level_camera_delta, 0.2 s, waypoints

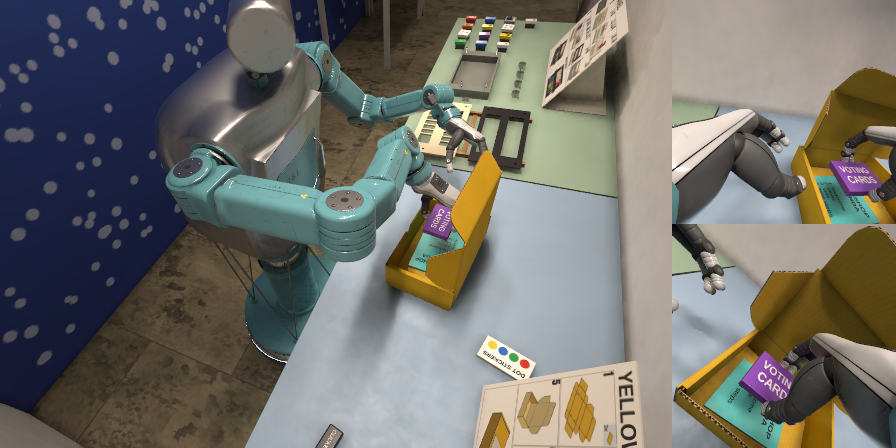R 172 701 601, 0 100 0, 87 0 -49, 54, tips 15 12 124, 21 81 126, 4 82 126. L 249 675 739, -28 53 -80, -94 0 33, 50, tips 15 -14 124, 21 -79 126, 4 -79 125. Base. Camera 1590, -8 75 65, 99 11 0

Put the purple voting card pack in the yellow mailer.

R514527509499501498485t501521497i500487499m500492499 L500500500500500500499t500500500i500501499m501500500
